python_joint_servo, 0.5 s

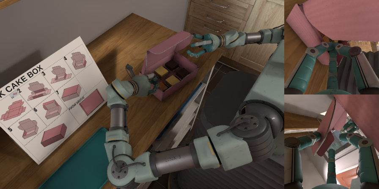R joints 4 68 -25 124 -8 22 -46, 431 -192 993, 53 85 9, -81 53 -23, 44, tips 0 -35 147, 24 14 147, -24 14 146. L joints 57 45 -58 104 -85 71 -73, 456 59 940, -9 -86 -50, -6 -49 87, 0, tips 0 9 148, 5 1 146, -5 1 146. Torso joints 325. Base. Camera 103 619 1686, 37 -50 -78, -79 -61 1
right.servo_j([0.076, 1.195, -0.440, 2.167, -0.137, 0.391, -0.805])
right.gripper.move(0.044)
right.move_thumb(0.000, -0.035, 0.147)
right.move_index(0.024, 0.014, 0.147)
right.move_middle(-0.024, 0.014, 0.146)
left.servo_j([0.990, 0.785, -1.010, 1.822, -1.488, 1.244, -1.279])
left.gripper.move(0.000)
left.move_thumb(0.000, 0.009, 0.148)
left.move_index(0.005, 0.001, 0.146)
left.move_middle(-0.005, 0.001, 0.146)
torso.move(0.325)
base.move(0.000, 0.000, 0.000)

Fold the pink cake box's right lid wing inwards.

right.servo_j([0.338, 1.238, -0.678, 2.091, -0.293, 0.576, -0.666])
right.gripper.move(0.040)
right.move_thumb(0.000, -0.028, 0.146)
right.move_middle(-0.025, 0.014, 0.146)
left.servo_j([0.981, 0.782, -1.016, 1.818, -1.493, 1.241, -1.284])
left.gripper.move(0.031)
left.move_thumb(0.000, -0.017, 0.131)
left.move_index(-0.024, 0.014, 0.122)
left.move_middle(0.023, 0.013, 0.122)
